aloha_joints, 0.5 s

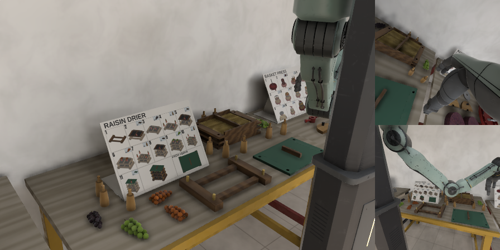R joints 60 40 82 31 -99 -46, 505 -505 268, 0 0 -100, 100 -4 0, 110, tips 20 -9 148, 30 119 150, 8 122 150, -14 48 80. Torso joints 680. Base. Camera -543 754 782, 79 -46 -41, -50 -87 1
[1.045, 0.700, 1.430, 0.539, -1.723, -0.806, 0.96, 0.020, -0.009, 0.148, 0.030, 0.119, 0.150, 0.008, 0.122, 0.150, -0.014, 0.048, 0.080, 0.680, 0.000, 0.000, 0.000]

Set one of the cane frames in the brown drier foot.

[0.848, 0.567, 1.589, 0.276, -1.568, -0.393, 0.62, 0.020, 0.011, 0.149, 0.030, 0.097, 0.150, 0.008, 0.101, 0.150, -0.014, 0.048, 0.080, 0.680, 0.000, 0.000, 0.000]
